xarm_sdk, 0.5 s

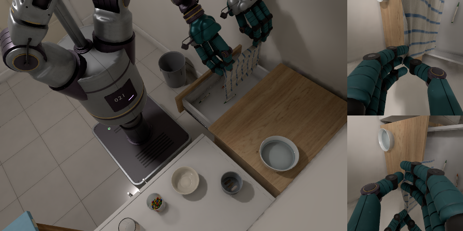R 451 409 375, 68 2 -73, -73 0 -68, 0, tips 0 -19 232, 37 -1 232, 0 9 236, -37 -2 232. L 451 632 378, 68 0 -73, -73 1 -68, 0, tips 0 9 230, 37 -4 232, 0 -18 237, -37 -4 232. Camera 924 -135 1220, -46 22 -86, 65 74 -15
right.set_servo_cartesian([451.1, 409.5, 374.8, -136.8, 0.9, -89.4])
right.set_gripper_position(0)
right.move_thumb(0.0, -18.7, 232.4)
right.move_index(36.8, -1.4, 231.8)
right.move_middle(0.0, 8.7, 236.0)
right.move_ring(-36.8, -1.9, 231.7)
left.set_servo_cartesian([451.3, 632.2, 378.4, -136.9, 0.3, -90.3])
left.set_gripper_position(0)
left.move_thumb(0.0, 8.9, 230.2)
left.move_index(36.8, -3.8, 231.7)
left.move_middle(0.0, -18.0, 236.6)
left.move_ring(-36.8, -4.1, 232.1)

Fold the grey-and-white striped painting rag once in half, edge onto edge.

right.set_servo_cartesian([460.1, 400.7, 364.8, -136.8, 0.9, -89.6])
right.move_thumb(0.0, -5.4, 226.8)
right.move_index(36.9, -1.0, 232.2)
right.move_middle(0.0, -2.4, 231.7)
right.move_ring(-36.9, -1.7, 232.0)
left.set_servo_cartesian([460.0, 624.9, 367.8, -136.9, 0.4, -90.3])
left.set_gripper_position(1)
left.move_thumb(0.0, 0.6, 226.8)
left.move_index(36.9, -3.2, 231.4)
left.move_middle(0.0, -3.9, 231.4)
left.move_ring(-36.9, -4.0, 232.2)
